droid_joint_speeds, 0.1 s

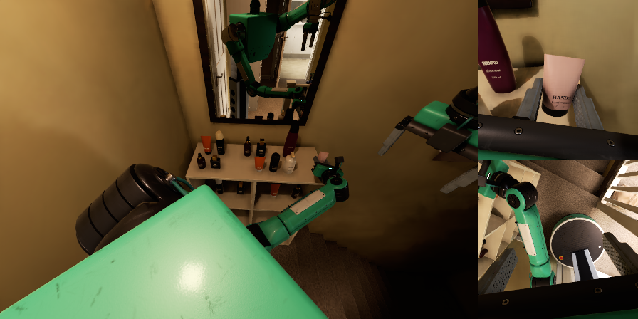R joints 121 18 -102 96 -64 85 -97, 542 -6 408, 5 1 -100, -16 -99 -2, 110. L joints 25 -11 -10 75 108 61 55, 764 222 99, 71 66 -24, 62 -75 -20, 37. Torso joints 810. Camera 109 60 672, 46 53 -72, 75 -66 0

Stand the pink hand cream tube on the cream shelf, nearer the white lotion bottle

[0.00, 0.00, 0.00, 0.00, 0.00, 0.00, 0.00, 0.00, -0.01, 0.05, -0.23, -0.48, -0.75, 0.15, 1.26, 0.75, 0.000]
